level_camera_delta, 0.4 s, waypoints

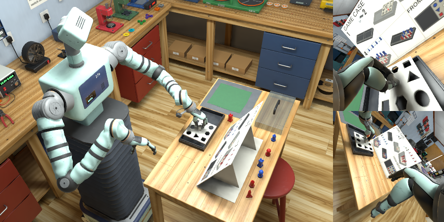R -173 1116 910, 0 100 0, 100 0 1, 81, tips 13 -10 103, 18 89 104, 3 90 105. L 104 1239 1167, 2 100 -3, -97 3 25, 8, tips 12 -27 104, 17 -50 106, 4 -46 105. Base. Camera 1320, -4 69 72, 100 6 0

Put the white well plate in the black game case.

R500500499500500500500t500500500i500500500m500500500 L492504496490497493492t502484495i500514494m500502500
